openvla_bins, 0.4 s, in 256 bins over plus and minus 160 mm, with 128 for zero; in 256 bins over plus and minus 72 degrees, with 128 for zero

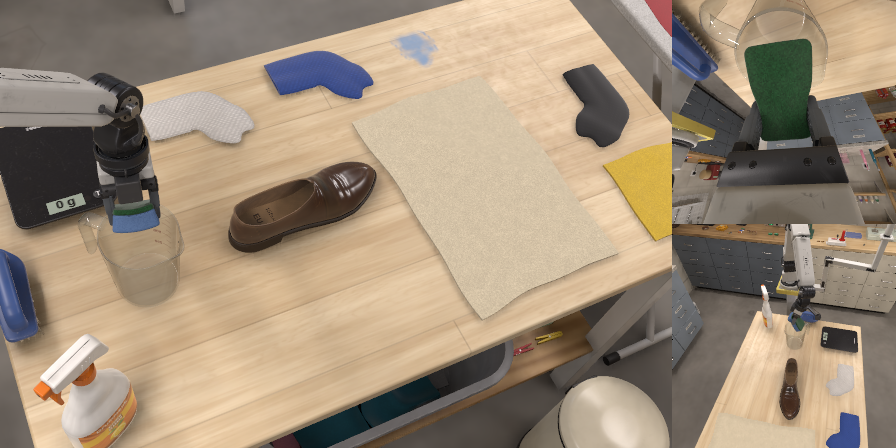R -282 -16 1101, -4 72 70, 96 -17 22, 48. Camera 1165, 10 -52 -85

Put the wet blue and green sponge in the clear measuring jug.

122 156 174 128 128 128 174
